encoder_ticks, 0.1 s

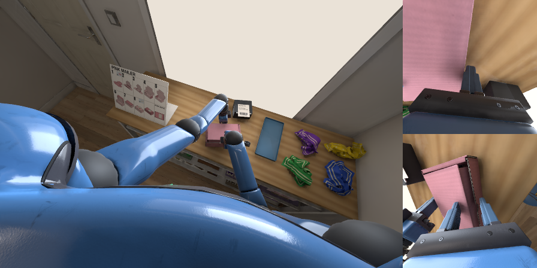R joints -27 1 100 -7 -78 -74, 489 -40 86, 39 7 -92, -90 -17 -40, 46. L joints -18 43 32 12 -69 -65, 630 -9 51, 4 -22 -97, 98 18 0, 0. Torso joints 807. Camera 92 16 874, 45 11 -88, 24 -97 0
1746,2054,3188,1972,1157,1205,46,1844,2532,2413,2188,1267,1303,0,807

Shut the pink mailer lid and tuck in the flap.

1754,2077,3161,1990,1118,1195,50,1844,2535,2406,2189,1271,1302,0,807
